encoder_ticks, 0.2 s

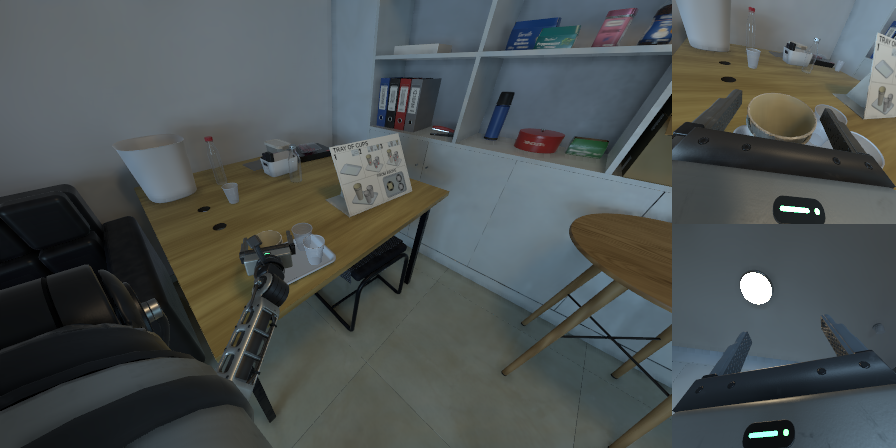R joints 81 114 -5 112 -3 -22 -94, 83 -425 901, 23 -2 97, -50 -86 10, 97. L joints -10 -1 28 112 -56 -32 -122, 389 526 126, 58 81 -8, 82 -58 0, 110. Torso joints 396. Base. Head 38 35. Camera 109 54 536, 65 50 -57, 62 -79 0
2965,3348,1994,3325,2019,1801,979,97,1934,2035,2367,3317,1408,1681,663,110,396,0,0,2048,2480,2446

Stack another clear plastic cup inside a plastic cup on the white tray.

2965,3348,1994,3325,2019,1802,979,97,1925,2031,2363,3335,1414,1672,655,110,396,0,0,2048,2480,2446
